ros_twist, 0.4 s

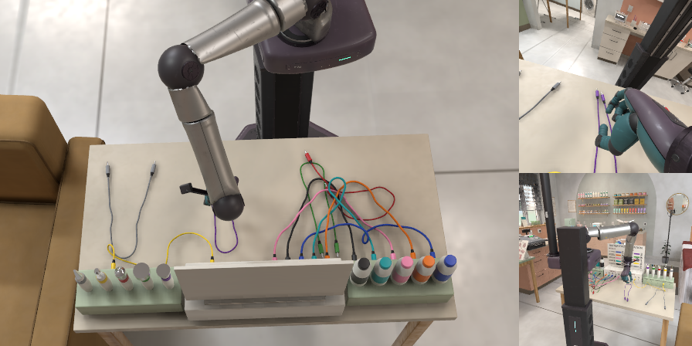R 300 -305 892, -12 -31 -94, -93 37 0, 12, tips 18 28 106, 18 67 108, 6 43 74, -10 40 66, -21 39 60. Base. Camera 1097 -319 2581, -44 8 -90, 22 98 -1

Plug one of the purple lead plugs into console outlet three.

twist: {linear: {x: -0.090, y: 0.017, z: -0.038}, angular: {x: -0.03, y: 0.04, z: -1.02}}
gripper: {position: 0.012}
thumb: {thumb_x: 0.000, thumb_y: 0.000, thumb_z: 0.000}
index: {index_x: 0.000, index_y: 0.000, index_z: 0.000}
middle: {middle_x: 0.000, middle_y: 0.000, middle_z: 0.000}
ring: {ring_x: 0.000, ring_y: 0.000, ring_z: 0.000}
little: {little_x: 0.000, little_y: 0.000, little_z: 0.000}
cmd_vel: {linear: {x: 0.000, y: 0.000}, angular: {z: 0.000}}
